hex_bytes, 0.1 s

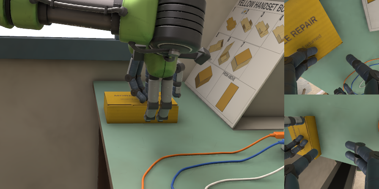R 28 213 784, -7 87 48, 13 49 -86, 56, tips 0 -37 146, 12 36 147, -12 36 146. L 47 225 892, 26 95 -15, 83 -30 -47, 59, tips 0 39 146, 12 -37 146, -12 -37 145. Base. Camera 293, 1 25 97, 100 -4 0

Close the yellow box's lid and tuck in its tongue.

8008008008008008008EE800800800800800800800800800800800800800800800865800800800800800800800800800800800800
